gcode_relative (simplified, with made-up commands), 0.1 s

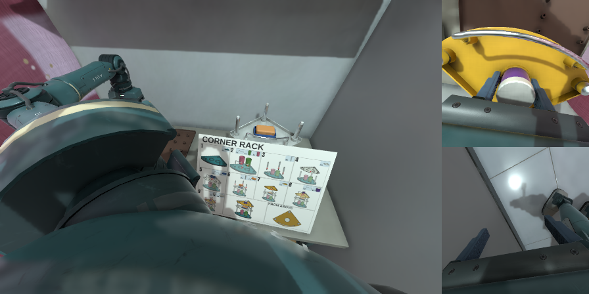R 32 -377 443, 1 -3 -100, -53 85 -3, 110. L 136 745 1006, 0 0 -100, -68 74 0, 58. Base. Head 52 46. Camera 79 64 1389, 43 55 -72, 78 -62 0

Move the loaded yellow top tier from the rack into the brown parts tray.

T2 G91 G1 X-6.9 Y7.4 Z-10.8 A0.0 B0.0 C0.0 S48.4
